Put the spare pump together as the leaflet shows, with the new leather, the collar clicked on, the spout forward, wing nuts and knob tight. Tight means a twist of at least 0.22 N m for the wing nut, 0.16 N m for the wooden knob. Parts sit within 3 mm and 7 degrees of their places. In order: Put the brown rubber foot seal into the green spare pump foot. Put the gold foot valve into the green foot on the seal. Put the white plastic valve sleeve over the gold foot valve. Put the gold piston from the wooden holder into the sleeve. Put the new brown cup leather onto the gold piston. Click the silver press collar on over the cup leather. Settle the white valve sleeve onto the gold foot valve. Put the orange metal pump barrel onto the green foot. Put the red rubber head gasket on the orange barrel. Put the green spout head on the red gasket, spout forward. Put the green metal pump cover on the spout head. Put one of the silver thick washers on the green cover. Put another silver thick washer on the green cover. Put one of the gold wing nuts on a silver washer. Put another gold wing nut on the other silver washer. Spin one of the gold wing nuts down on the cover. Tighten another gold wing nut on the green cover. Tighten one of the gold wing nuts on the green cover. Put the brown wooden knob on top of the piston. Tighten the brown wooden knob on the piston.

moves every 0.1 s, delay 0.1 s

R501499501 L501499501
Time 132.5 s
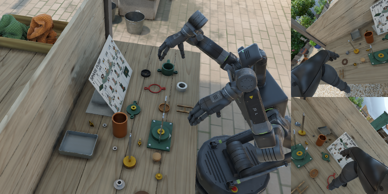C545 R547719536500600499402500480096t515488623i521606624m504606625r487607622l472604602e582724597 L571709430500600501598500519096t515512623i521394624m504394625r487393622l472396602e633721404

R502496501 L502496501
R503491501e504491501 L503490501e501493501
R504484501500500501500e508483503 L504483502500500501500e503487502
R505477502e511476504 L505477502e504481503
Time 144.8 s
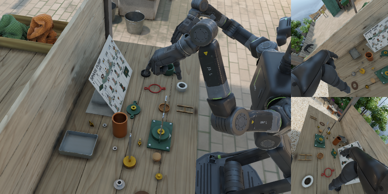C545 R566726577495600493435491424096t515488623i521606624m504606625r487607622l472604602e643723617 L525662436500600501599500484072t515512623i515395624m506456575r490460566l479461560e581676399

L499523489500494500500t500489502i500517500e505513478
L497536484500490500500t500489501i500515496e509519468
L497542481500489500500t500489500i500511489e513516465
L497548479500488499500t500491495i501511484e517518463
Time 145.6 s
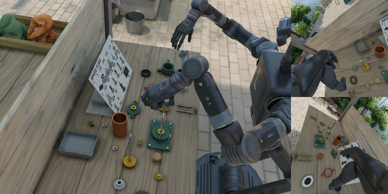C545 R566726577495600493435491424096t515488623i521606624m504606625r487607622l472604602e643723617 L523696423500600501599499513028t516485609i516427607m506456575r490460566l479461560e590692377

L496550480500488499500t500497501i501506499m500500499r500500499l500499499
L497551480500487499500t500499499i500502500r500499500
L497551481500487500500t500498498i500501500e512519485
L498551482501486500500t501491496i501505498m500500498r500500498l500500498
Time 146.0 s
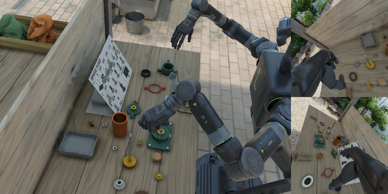C545 R566726577495600493435491424096t515488623i521606624m504606625r487607622l472604602e643723617 L521715416502600501596498528023t516481608i517429607m506456574r490460566l479461559e593699372

L499551482501485500500t501498499i500500501m500500501r500500501l500501500
L499552483500484500500t501496499i501504499m500500499r500500499l500500499
L499551484500484500500t500503501i499496501m500500501r500500501l500500501
L499553485500483500500m500500501
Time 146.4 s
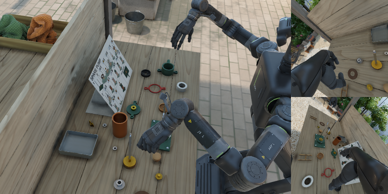C545 R566726577495600493435491424096t515488623i521606624m504606625r487607622l472604602e643723617 L520736409501600502588498548017t517476606i518432607m506456573r490460565l479461559e597707367

L499553486499483500500
L499552487499483501500
L500553488499483501500
L501553490500482501500
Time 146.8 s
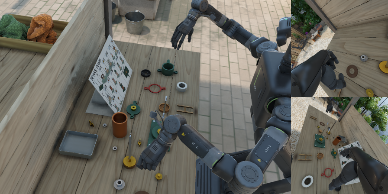C545 R566726577495600493435491424096t515488623i521606624m504606625r487607622l472604602e643723617 L519758403500600502574499568021t516478606i517428607m506456574r490460566l478461559e597714367

L502554492499482500500
L502555492499483500500e493519510
L502554492499484501500e493518511
L502551493500484501500
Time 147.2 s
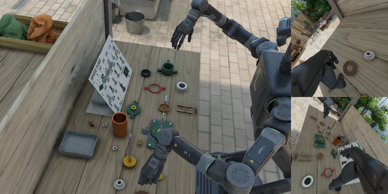C545 R566726577495600493435491424096t515488623i521606624m504606625r487607622l472604602e643723617 L519784399500600501552500585021t516478606i517428607m506456574r490460566l478461559e595724371

L502545495500486501500
L501537498500492500500
L500527500500497500500
L500514501
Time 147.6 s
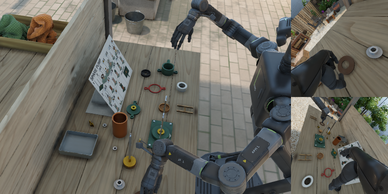C545 R566726577495600493435491424096t515488623i521606624m504606625r487607622l472604602e643723617 L519798398499600501541499591021t516478606i517428607m506456574r490460566l478461559e593730375

hold
hold
L501499499
hold
L500503499
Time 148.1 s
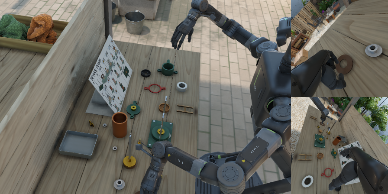C545 R566726577495600493435491424096t515488623i521606624m504606625r487607622l472604602e643723617 L519801398499600501541500591021t516478606i517428607m506456574r490460566l478461559e593732376

L498511498
L497519497
L498523497
L499521499
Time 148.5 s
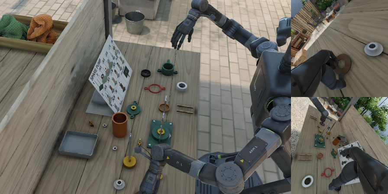C545 R566726577495600493435491424096t515488623i521606624m504606625r487607622l472604602e643723617 L518808397499600501541499591021t516478606i517428607m506456574r490460566l478461559e592735378

L501518500
L502512500e498503504
L502506501
Li500500501
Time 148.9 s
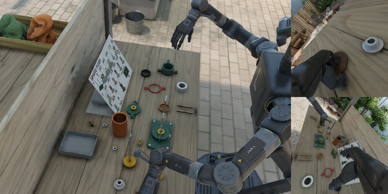C545 R566726577495600493435491424096t515488623i521606624m504606625r487607622l472604602e643723617 L518813397499600501541500591021t516478606i517428607m506456574r490460566l478461559e592737380

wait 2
Lt501496500i500504501
hold
Li500504501
L501502500t500497501i500504501
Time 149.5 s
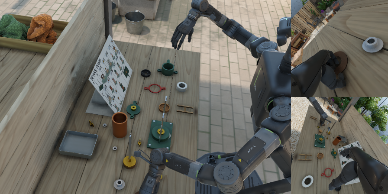C545 R566726577495600493435491424096t515488623i521606624m504606625r487607622l472604602e643723617 L518813397499600501541500591018t517476606i517430607m506456574r490460566l478461559e592737380

Li500504501
Li500504501
Lt501497500i501504501
Lt501497500i500504501
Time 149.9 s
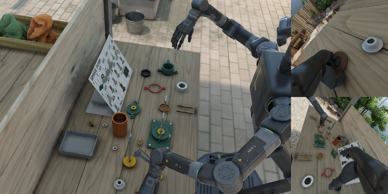C545 R566726577495600493435491424096t515488623i521606624m504606625r487607622l472604602e643723617 L518813397499600501541500591013t517474606i517435607m506456574r490460566l478461559e592737380

Lt500501500i500504501
L501501499t500502500i500504500
L501496499t500499499i500501499m500500499
L500488500t501495499i501502499m500500497r500500497l501500498
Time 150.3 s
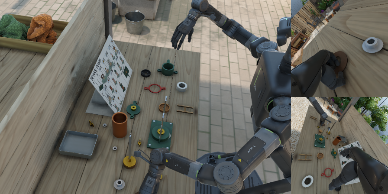C545 R566726577495600493435491424096t515488623i521606624m504606625r487607622l472604602e643723617 L518813397499600501541500591011t517473606i518438607m506456574r490460566l478461559e592737380

L501474500500502500500i500501499
L507466504500505500500i500503499m500500497r500500497l501500497
L521471516500510500500t500497499i500505498m500500497r500500497
L534482529500514500500t500497499m500500497r500500497l500500498
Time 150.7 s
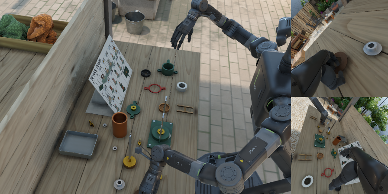C545 R566726577495600493435491424096t515488623i521606624m504606625r487607622l472604602e643723617 L519803398499600501545500589009t518471606i518437608m506456571r490460563l479461557e594732375

L541488537500517500500m500500497r500500497l500500498e511493486
L541489539500517499500e508494490
L540488542500517499500i501505498m500500497r500499498l500499498e504497495
L538490543500517499500e501500499
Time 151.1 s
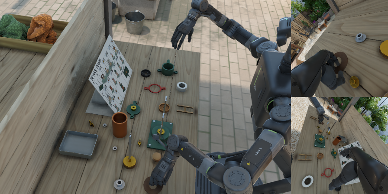C545 R566726577495600493435491424096t515488623i521606624m504606625r487607622l472604602e643723617 L533798411499600501562500578009t518470607i518437608m506456568r490460560l479461554e598730371

L535492544500518500500e497503504
L533494545501518500500m500499499r499499499l500499499e493505509
L531494546501517499500
L529493548500517499500
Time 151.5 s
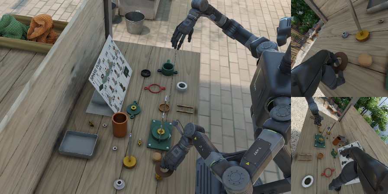C545 R566726577495600493435491424096t515488623i521606624m504606625r487607622l472604602e643723617 L548795429499600501579500561009t518470607i518437608m506456565r490459558l479460553e597731372

L527493550500517500500
L525494550500517500500e481510528
L524494550500516500500e479508533
L522494549500515500500
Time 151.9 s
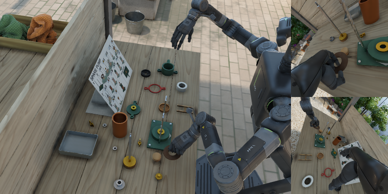C545 R566726577495600493435491424096t515488623i521606624m504606625r487607622l472604602e643723617 L560792452500600501593500538009t518470607i518437608m506455565r490458558l478459552e588736384

L520495540501512499500
L518494530501510499500
L518494525500508500500
L515496526500508500500e490504524
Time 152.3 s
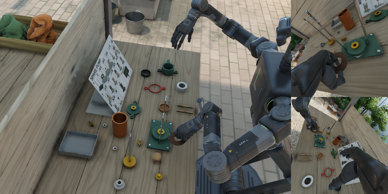C545 R566726577495600493435491424096t515488623i521606624m504606625r487607622l472604602e643723617 L567791467500600501597499523009t518470607i518437608m506455565r490458558l478459552e584739393

L503500531500508500500e489502527
L488505534501508500500e490500527
L473510523501506500500e494498514
L463513506e499497500
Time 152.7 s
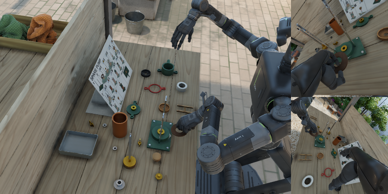C545 R566726577495600493435491424096t515488623i521606624m504606625r487607622l472604602e643723617 L568791479500600501599500512009t518470607i518437608m506455565r490458558l478459552e579740404

L461513499e500497497
L463513500e499499502
L470512503e499500505
L477510502
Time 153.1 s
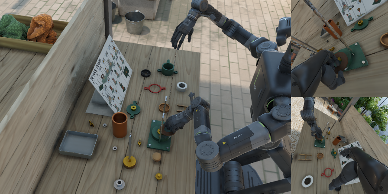C545 R566726577495600493435491424096t515488623i521606624m504606625r487607622l472604602e642723617 L553796482501600501600499510009t518470607i518437608m506455565r490458558l478459552e579739405

L488505501
L496502498
hold
hold
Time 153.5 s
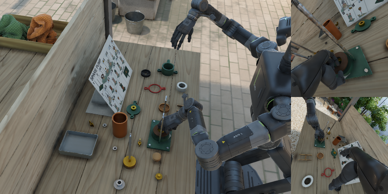C545 R566726577495600493435491424096t515488623i521606624m504606625r487607622l472604602e643723617 L547799483501600501600499510009t518470607i518437608m506455565r490458558l478459552e578739406

L501499499
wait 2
L501498499
Lt499498499i501506497r500499499
L501498498
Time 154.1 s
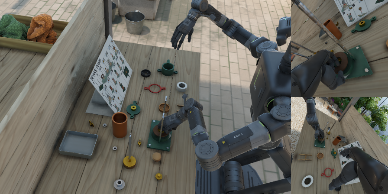C545 R566726577495600493435491424096t515488623i521606624m504606625r487607622l472604602e643723617 L547799483500600501600499510009t518470607i518437608m506455565r490458558l478459552e579739405

hold
L501499499
hold
L501499500500500501500
L500499500502500502500
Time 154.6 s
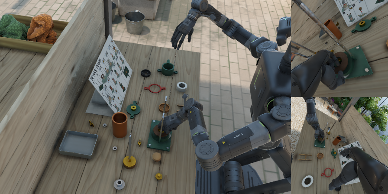C545 R566726577495600493435491424096t515488623i521606624m504606625r487607622l472604602e643723617 L547799482500600501600500510009t517471607i518437608m506455565r490458557l478459552e579739405

L500500500503500503500
L500500500504500503500
L501500500505500503500
L501499500505500503500
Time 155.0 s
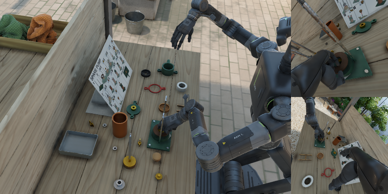C545 R566726577495600493435491424096t515488623i521606624m504606625r487607622l472604602e643723617 L547799483497600505599503510009t517471607i518437608m506455565r490458557l478459552e579740404

L500499500504500503500
L500500500504500503500
L500500500
hold
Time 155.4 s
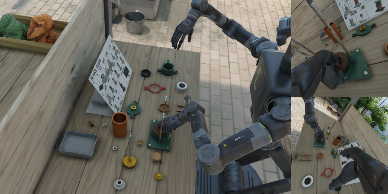C545 R566726577495600493435491424096t515488623i521606624m504606625r487607622l472604602e643723617 L546800484493599511599506510009t517471607i518437608m506455565r490458557l478459552e581742402

hold
hold
L501500499501500500500
L501501499502500500500
L501501498502500500500
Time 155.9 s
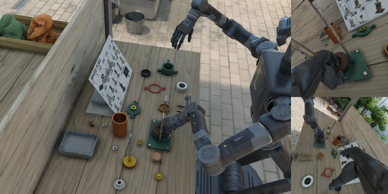C545 R566726577495600493435491424096t515488623i521606624m504606625r487607622l472604602e643723617 L546800484493599512599506510009t517471607i518437608m506455565r490458557l478459552e581742402

L501501498502500500500
L500502499502500500500
L500504499
L500504499
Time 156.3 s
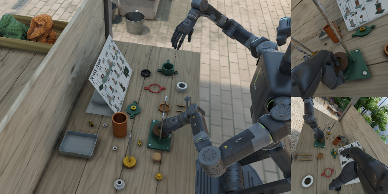C545 R566726577495600493435491424096t515488623i521606624m504606625r487607622l472604602e643723617 L546801484493599515599506510009t517471607i518437608m506455565r490458557l478459552e582742401

L501504499
L501504499
L500504499
L500502499
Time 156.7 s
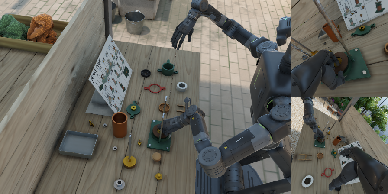C545 R566726577495600493435491424096t515488623i521606624m504606625r487607622l472604602e643723617 L546803484493599515599506510009t517471607i518437608m506455565r490458557l478459552e582744401

hold
L501500499
hold
L501500499501500500500
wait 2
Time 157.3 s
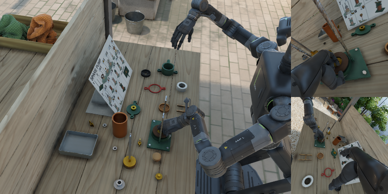C545 R566726577495600493435491424096t515488623i521606624m504606625r487607622l472604602e643723617 L546803484492599515599506510010t517471607i518438608m506455565r490458557l478459552e583744401

Lt499499499i500503499
Lt501500500i500501500
Lt500501500i500499500
Lt500502500i500498500
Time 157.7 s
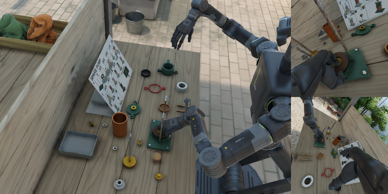C545 R566726577495600493435491424096t515488623i521606624m504606625r487607622l472604602e643723617 L546803484492598516599506510010t518471607i518438608m506455565r490458557l478459552e583744401

Lt499503500i499497500
Lt499503500i499496500
Lt500503500i499493501m500501504r500502502l500501502
Lt500502499i499493500m500500506r500501504l501502503
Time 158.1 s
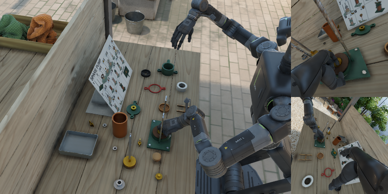C545 R566726577495600493435491424096t515488623i521606624m504606625r487607622l472604602e643723617 L546804484493598516599506510015t517474607i517435607m506455565r490458557l478459552e583744401

Li499494500m500500506l501502503
Li499496501m500500505r500500502l501502503
L500496499r500500502l500500502
L500490499i500499501m500501502r500500502l500500502e496494501
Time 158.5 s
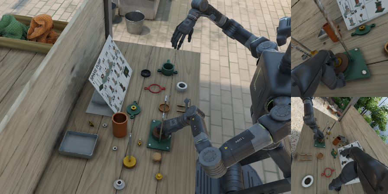C545 R566726577495600493435491424096t515488623i521606624m504606625r487607622l472604602e643723617 L546803484493598516599506510019t517476606i517428607m506456572r490459561l479462556e583744401

L499483500i500501500m500500501r500500502e494490500
L498476500i500503500m500500501r500500502l500500502
L507477499500500500500r500500502
L525485495i500502500r500500502
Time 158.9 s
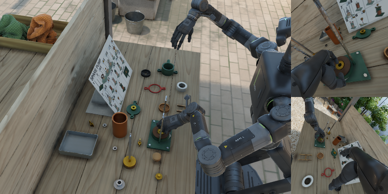C545 R566726577495600493435491424096t515488623i521606624m504606625r487607622l472604602e643723617 L546796484492598516599506510018t517476606i517429608m506456574r490459564l478461558e581741400

L538491493
L542491492r500501501e504503495
L538491493e502501497
L532491494
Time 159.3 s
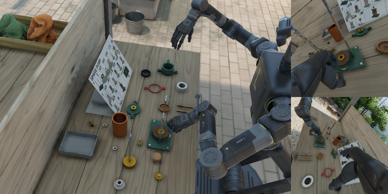C545 R566726577495600493435491424096t515488623i521606624m504606625r487607622l472604602e643723617 L560792482492598516599506511018t517476606i517431608m506456574r490460566l478461559e582741398

L523494496
L511496498
hold
hold
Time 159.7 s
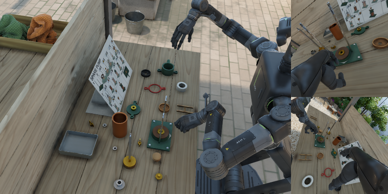C545 R566726577495600493435491424096t515488623i521606624m504606625r487607622l472604602e643723617 L568790481492599515599506511018t517476606i517431608m506456574r490460566l478461559e583742398

hold
Lt501500501i500499502
Lt501505509i498492510
Lt502518516i498478516
Lt499530515i499471513
Lt500529507i501478505
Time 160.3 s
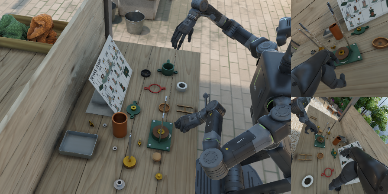C545 R566726577495600493435491424096t515488623i521606624m504606625r487607622l472604602e643723617 L568790481493599515599506510030t518482616i515420620m506456574r490460566l478461559e583742398

Lt498518501i501489500
Lt497508499i500495499
Lt498503499
hold
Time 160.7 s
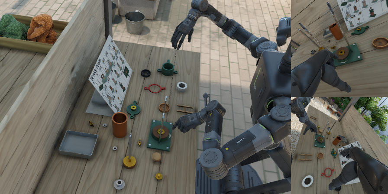C545 R566726577495600493435491424096t515488623i521606624m504606625r487607622l472604602e643723617 L568790481493599515599506510070t516511623i515397625m506456574r490460566l478461559e583742398

hold
hold
hold
L495498489498500500500t500492502i500502501
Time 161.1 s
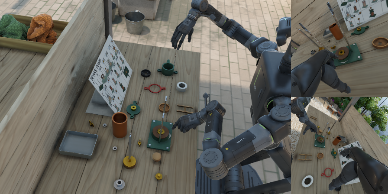C545 R566726577495600493435491424096t515488623i521606624m504606625r487607622l472604602e643723617 L568790481493599515599506510072t515512623i515396624m506456574r490460566l478461559e583742398

L488496478497500499500t500486502i500508501
L481494467496500498500t500483501i500512501
L478493460495500498500t500488500i500512500e510477467
L475492456495500498500t499489500i500511500e513475465
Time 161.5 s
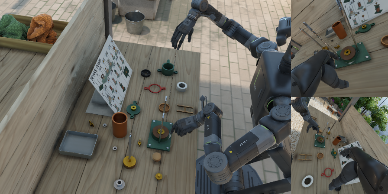C545 R566726577495600493435491424096t515488623i521606624m504606625r487607622l472604602e643723617 L562789471494599511599505510051t516497625i515407626m506456574r490460566l478461559e585739391

L474491453495500499500t499488500i500512500e517476464
L474491452495500498500t500486500i500512500e520478465
L474491451495500498500t500489500i500512500e521478468
L474491451495499499500t500502500i500501500e521480472
